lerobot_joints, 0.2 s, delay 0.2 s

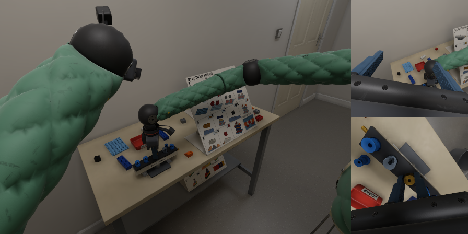R joints 76 7 -95 82 -104 81 -158, 751 206 88, 0 0 -100, -82 57 0, 22. L joints 33 79 -16 139 -126 51 20, 659 345 530, 88 -33 -35, -45 -82 -36, 110. Torso joints 793. Base. Camera 183 506 660, 68 -52 -52, -63 -77 -6
{"right_j1.pos": 75.9, "right_j2.pos": 6.8, "right_j3.pos": -95.2, "right_j4.pos": 82.1, "right_j5.pos": -103.6, "right_j6.pos": 81.2, "right_j7.pos": -157.9, "right_grip.pos": 20, "left_j1.pos": 32.7, "left_j2.pos": 78.8, "left_j3.pos": -15.6, "left_j4.pos": 139.1, "left_j5.pos": -126.0, "left_j6.pos": 51.4, "left_j7.pos": 20.4, "left_grip.pos": 100, "t1.pos": 793.3, "forward.pos": 0.0, "left.pos": 0.0, "turn_left.pos": 0.0}

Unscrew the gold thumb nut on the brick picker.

{"right_j1.pos": 75.3, "right_j2.pos": 6.8, "right_j3.pos": -94.6, "right_j4.pos": 82.0, "right_j5.pos": -104.1, "right_j6.pos": 81.8, "right_j7.pos": -157.5, "right_grip.pos": 29, "left_j1.pos": 32.6, "left_j2.pos": 78.8, "left_j3.pos": -15.6, "left_j4.pos": 139.1, "left_j5.pos": -126.0, "left_j6.pos": 51.3, "left_j7.pos": 20.3, "left_grip.pos": 100, "t1.pos": 793.5, "forward.pos": 0.2, "left.pos": 0.1, "turn_left.pos": 0.0}
